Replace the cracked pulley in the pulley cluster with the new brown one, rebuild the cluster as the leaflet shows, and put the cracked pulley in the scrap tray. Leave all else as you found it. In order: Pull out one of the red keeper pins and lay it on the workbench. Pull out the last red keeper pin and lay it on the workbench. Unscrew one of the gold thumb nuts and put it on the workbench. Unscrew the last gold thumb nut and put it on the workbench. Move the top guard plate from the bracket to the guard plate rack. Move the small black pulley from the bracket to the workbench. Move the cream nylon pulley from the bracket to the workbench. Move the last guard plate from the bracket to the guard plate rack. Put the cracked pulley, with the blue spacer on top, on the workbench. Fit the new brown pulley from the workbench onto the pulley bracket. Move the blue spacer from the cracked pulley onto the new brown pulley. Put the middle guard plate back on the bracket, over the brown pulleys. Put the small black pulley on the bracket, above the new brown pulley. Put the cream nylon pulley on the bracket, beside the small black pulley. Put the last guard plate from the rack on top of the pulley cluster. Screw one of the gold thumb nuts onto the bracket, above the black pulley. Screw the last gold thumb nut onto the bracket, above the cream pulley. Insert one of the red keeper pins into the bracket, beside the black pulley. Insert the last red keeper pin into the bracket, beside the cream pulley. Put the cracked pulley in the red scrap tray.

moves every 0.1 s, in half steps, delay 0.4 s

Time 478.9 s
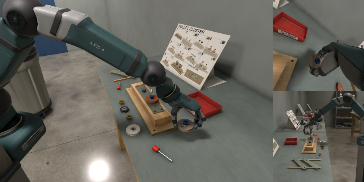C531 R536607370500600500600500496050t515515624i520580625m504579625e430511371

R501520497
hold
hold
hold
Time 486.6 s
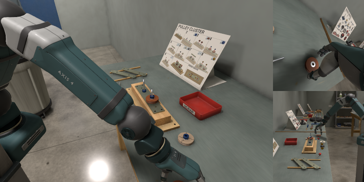C531 R522616320501600500593499464078t515500624i521593626m504593625e427511352

R497508502499498503500
R495510503
R497510502500500500500
R496510500
R497510499
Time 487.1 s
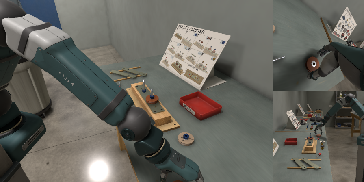C531 R522617320500600500593500464078t515500624i521593626m504593625e427512352

R498510501
R498510501
R500506500
R500502500
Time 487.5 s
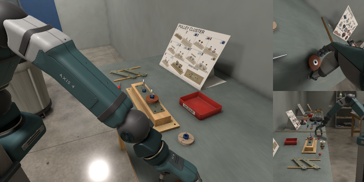C531 R521619321500600500593500464078t515500624i521593626m504593625e427512352

hold
hold
Rt500502500i500499500m500498500
Rt500505500i500497500m500495500
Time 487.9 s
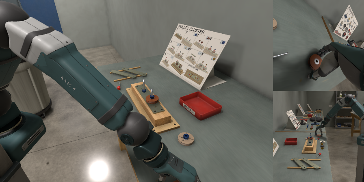C531 R521621321500600500593500464078t515500624i521593626m504593625e428513352

hold
Rt500504500i500497500m500495500
Rt500504500i500497500m500495500
Rt500504500i500497500m500495500
Rt500504500i500497500m500495500
Rt500504500i500496500m500495500
Rt500504500m500495500
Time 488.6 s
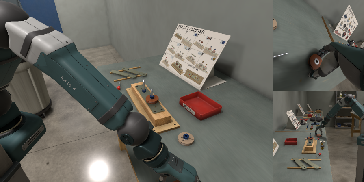C531 R521620321500600500593500464069t515505624i521589626m504587625e428513352

Rt500504500i500496500m500495500
Rt500504500i500496500m500495500
Rt500504500i500496500m500495500
Rt500499500i500496500m500500499
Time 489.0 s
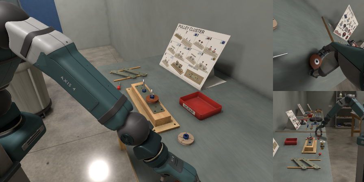C531 R521620321500600500593500464059t515509624i521585626m504581626e428513352

Ri500495500
Ri500495500
Rt500505500i500498500m500498500
Rt500512499i500496499m500496500
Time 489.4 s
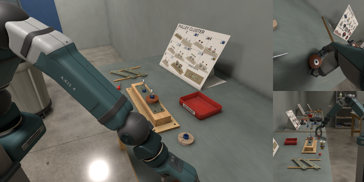C531 R521620321500600500593500464053t516511625i521580626m504578626e428513352

Rt501519498i500492498m500494499
Ri500491498
Rt501517498i500489499m500493499
Ri500489499
hold
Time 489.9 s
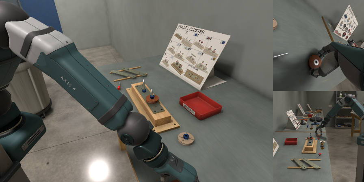C531 R521620321500600500593500464051t515511625i521579626m504577625e428513352

hold
hold
R501480502
R501458502
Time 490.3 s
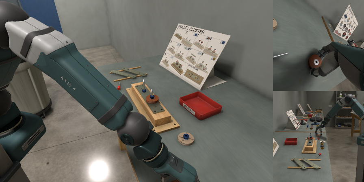C531 R521621321500600500593500464050t515513624i521578625m504576625e428513352

R501442502
R502442503
R501444513500496500500
R496448530500494500500
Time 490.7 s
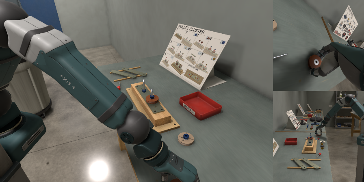C531 R521618321500600500593500465050t515513624i521578625m504576625e427512352

R490456549500492500500
R488464561500490500500
R488470569501488502500
R488470573501488502500
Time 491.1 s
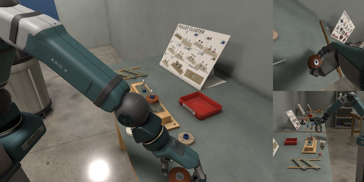C531 R521606323500600500594500466050t515513624i521578625m504576625e423508354

R488470577500488500500
R485470579500486500500
R486468581500486500500
R490468581500486500500
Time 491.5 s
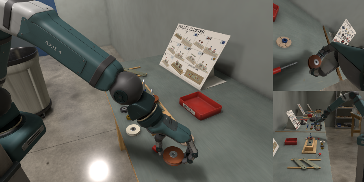C531 R518599335500600500596500473050t515513624i521578625m504576625e417502360

R494470584501484502500
R494472588501484502500
R490476590500482500500
R487478592500482500500
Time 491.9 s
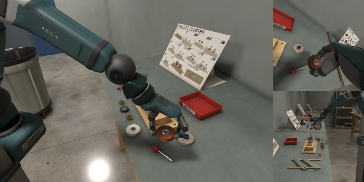C531 R515592351501600500598499483050t515513624i521578625m504576625e411498366

R486480595500482500500
R490480597500482500500
R492482596501482502500
R492484596501482502500
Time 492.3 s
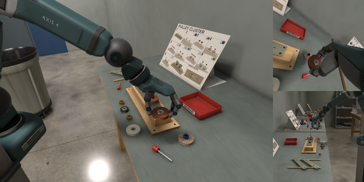C531 R513587368500600499600500495050t515513624i521578625m504576625e406495371

R493484598502482499500
R493484598502482499500t502517498
R489488595500482500500
R486492590500482500500
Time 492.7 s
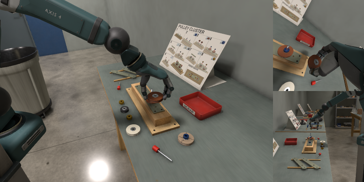C531 R511583387500600499600500508050t515513624i521578625m504576625e402494375

R483494589500482500500
R482496588503484501500
R484498582503486501500
R484500575500486500500
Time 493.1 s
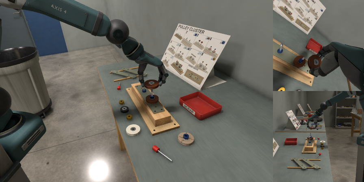C531 R509581406500600500598500521049t516513624i521578625m504576625e402494379

R482500571500484500500
R482504567500486500500
R485510559500488500500
R489520550500492500500
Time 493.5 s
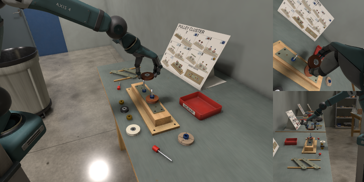C531 R505580422500600500595500532049t516513624i521578625m504576625e402494383

R492534532502496499500
R498544513
R499530503500500500500
R500512500
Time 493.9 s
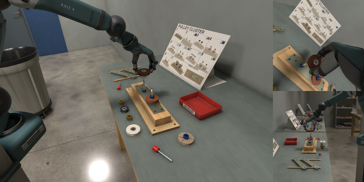C531 R502581435500600499591500541049t516513624i521578625m504576625e403495386

hold
hold
hold
hold
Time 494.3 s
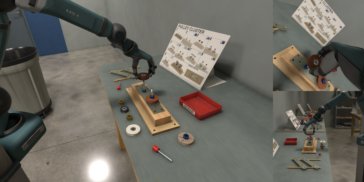C531 R502588437500600500591500542049t516513624i521578625m504576625e405497388

R501500497
R501502497t500517498i499490499m501493498
R500504500
hold
R500504500
hold
R499504498
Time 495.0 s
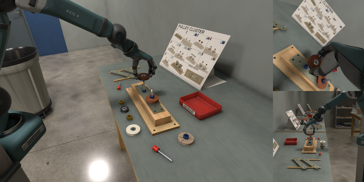C531 R502589437500600500591500542049t516512624i521578626m504576625e406497388

R499504498
R500504500
R500506500
R500506500
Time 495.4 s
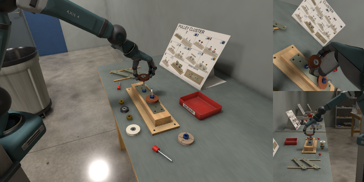C531 R502589437500600500591500542049t516512625i521578626m505576625e406497389

R500508500
R500508500
R500510500
R500508500
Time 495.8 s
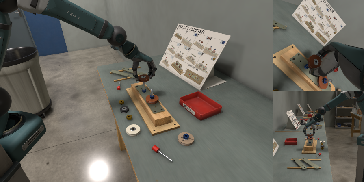C531 R502591437500600500591500542049t516512625i521578626m505576625e406497389

hold
hold
hold
R500504500
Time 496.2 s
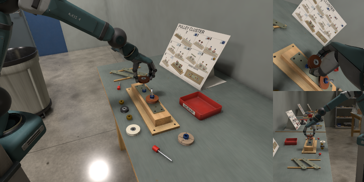C531 R502592437500600500591500542049t516512625i521578626m505576625e407497389

R499508498
R499510498
R500510500
R500512500
R500512500
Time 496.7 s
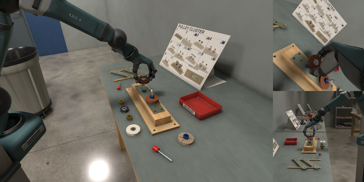C531 R502593437500600500591500542049t516512625i521578626m505576625e407498389

R500512500
R498512501
R498512501
R498512501
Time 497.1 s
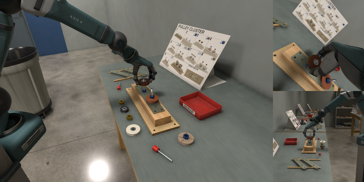C531 R502596437500600500591500542049t516512625i521578626m505576625e408498390

R498512501
R500512500
R500512500
R500512500
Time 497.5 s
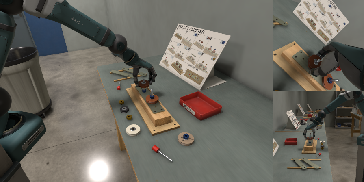C531 R502598437500600500591500542049t516512625i521578626m505576625e409499390

R500510500
R500510500
R500508500
R500508500
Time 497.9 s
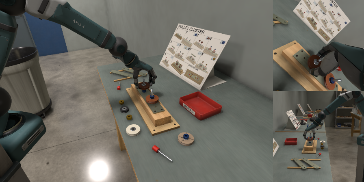C531 R502601437500600500591500542049t516512625i521578626m505576625e410499391

R500508500
R500506500
R500504500
R500502500
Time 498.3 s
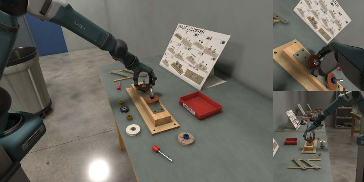C531 R502603437500600500591500542049t516512625i521578626m505576625e411500391

R500504500
R500504500
R500504500
R500506500
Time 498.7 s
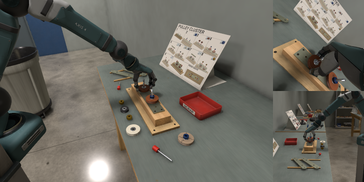C531 R502604437500600500591500542049t516512625i521578626m505576625e412500391

R500500500
hold
hold
hold
hold
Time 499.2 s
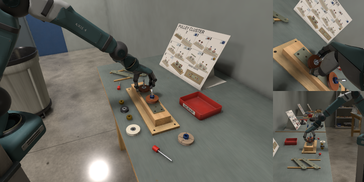C531 R502605437500600500591500542049t516512624i521578626m505576625e412501391

hold
Rt500516498i500491499m500494498
Rt500507499i500496499m500497499
Rt500499500i500501500m500501500
Rt500497500i500503500m500503500
Rt500496500i500505500m500504500
Rt500489500i500512500m500514500
Rt500492500i500510500m500512500
Rt500496500
hold
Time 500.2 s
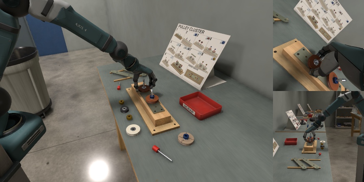C531 R502605437500600500591500542054t516510624i521580626m504578625e412501391

hold
R500480500
R498460501
R497444502
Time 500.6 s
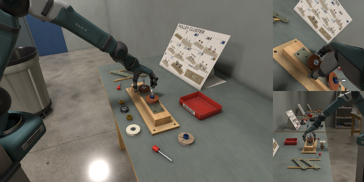C531 R502605437500600500591500542073t516502624i521590626m504590625e412501391

R497440502
R501438497500502500500
R505438488500504500500
R515450469500508500500
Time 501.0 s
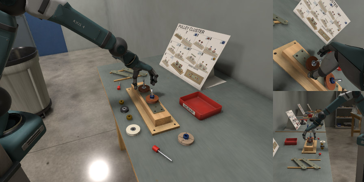C531 R502598437500600500591500542073t516503624i521591626m504590625e409499390

R525466450500512500500
R535482430500514500500
R539494421500516500500
R542496419500516500500
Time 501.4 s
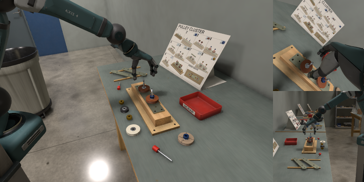C531 R502587436500600501591500541073t516503624i521591626m504590625e405496388

R543496421500516500500
R542502419500516500500
R541510418500516500500
R540518416500516500500
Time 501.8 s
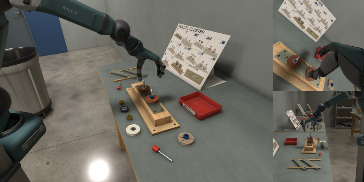C531 R509583422500600501595500530073t516503624i521591626m504590625e405496384

R540520416499516498500
R540520419499516498500
R537520422500514500500
R533522424500514500500
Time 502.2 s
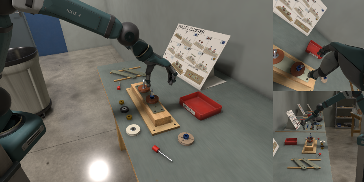C531 R518584406500600501598500519073t516503624i521591626m504590625e410498381

R532526425500514500500
R531530428499512498500
R529536433499510498500
R526544444500508500500
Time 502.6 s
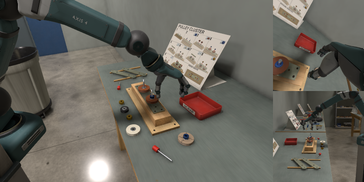C531 R526589390500600501600500508073t516503624i521591626m504590625e416501377

R522546453500508500500
R518546458500506500500
R514544460499506498500
R508544473
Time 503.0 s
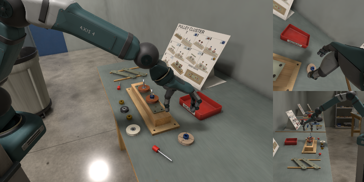C531 R532595377500600500600500500073t516503624i521591626m504590625e423505373

R503544489
R501528497
hold
R499500498
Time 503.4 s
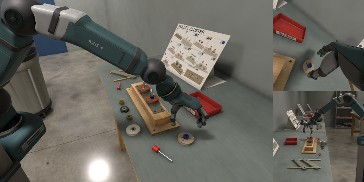C531 R536605369500600500600500495073t516503624i521591626m504590625e429510371

hold
hold
Rt499499500i499502500m500494499
Rt500494500i498507500m500475491
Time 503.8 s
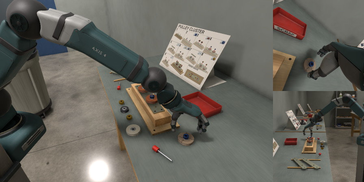C531 R536610368500600500600500495073t516503624i521591626m504590625e431512370

Rt500489499i496512499m501460473
Rt500487499i495512498m502463457
Rm503478464
Rt500495499
Rm500498493
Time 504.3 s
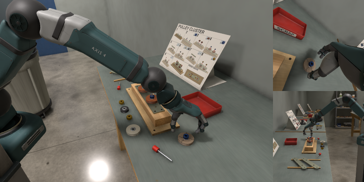C531 R536610368501600500600499495071t515499625i520596626m504574620e431512370

Rm500500494
hold
hold
hold
